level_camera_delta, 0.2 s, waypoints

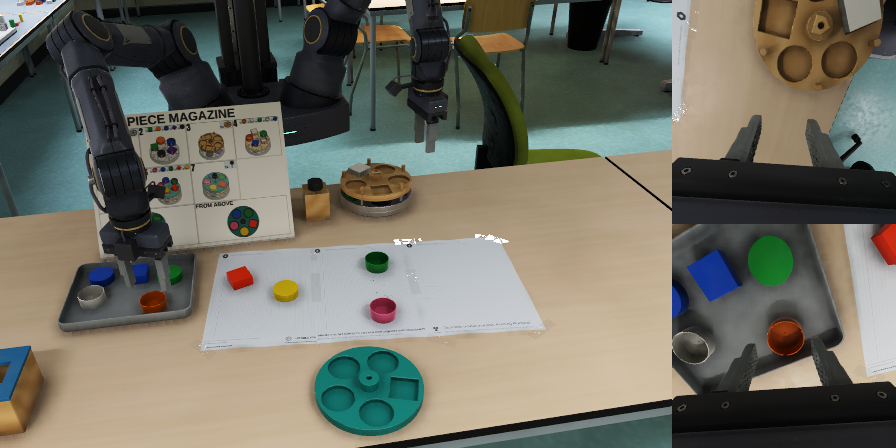R -369 656 864, 0 100 0, 98 0 -19, 59. L 189 571 1259, 0 100 0, -31 0 95, 48. Base. Camera 722, -2 53 85, 100 3 0

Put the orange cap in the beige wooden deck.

R500499499 L540490490500466500500
